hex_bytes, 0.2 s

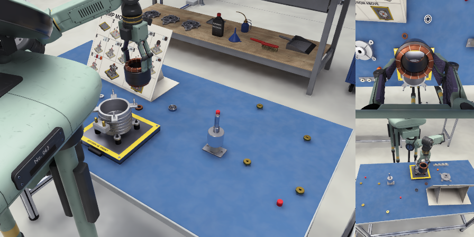R -145 553 1043, 1 100 1, 81 0 -59, 78. Base. Camera 796, 0 61 79, 100 0 0

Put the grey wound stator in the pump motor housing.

5FB7CD76A8167F57DD72D800800800
